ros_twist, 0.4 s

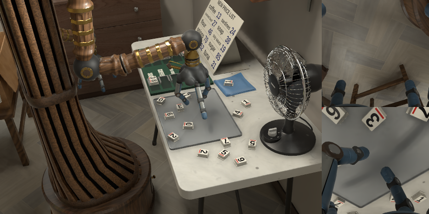R 415 -368 812, 0 1 -100, 98 -20 0, 37, tips 0 -28 179, 146 0 157, 0 28 179, -145 0 158. L 198 419 567, 0 0 -100, 0 -100 0, 195, tips 0 110 179, 110 0 179, 0 -110 179, -110 0 179. Base. Camera -242 -1572 1774, 31 75 -58, 90 -44 -8

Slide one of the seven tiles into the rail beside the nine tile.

right_twist: {linear: {x: 0.002, y: -0.224, z: -0.009}, angular: {x: 0.00, y: 0.00, z: 0.03}}
right_gripper: {position: 0.037}
right_thumb: {thumb_x: 0.000, thumb_y: 0.000, thumb_z: 0.000}
right_index: {index_x: 0.000, index_y: 0.000, index_z: 0.000}
right_middle: {middle_x: 0.000, middle_y: 0.000, middle_z: 0.000}
right_ring: {ring_x: 0.000, ring_y: 0.000, ring_z: 0.000}
left_twist: {linear: {x: 0.000, y: 0.000, z: 0.000}, angular: {x: 0.00, y: 0.00, z: 0.00}}
left_gripper: {position: 0.195}
left_thumb: {thumb_x: 0.000, thumb_y: 0.000, thumb_z: 0.000}
left_index: {index_x: 0.000, index_y: 0.000, index_z: 0.000}
left_middle: {middle_x: 0.000, middle_y: 0.000, middle_z: 0.000}
left_ring: {ring_x: 0.000, ring_y: 0.000, ring_z: 0.000}
cmd_vel: {linear: {x: 0.000, y: 0.000}, angular: {z: 0.000}}
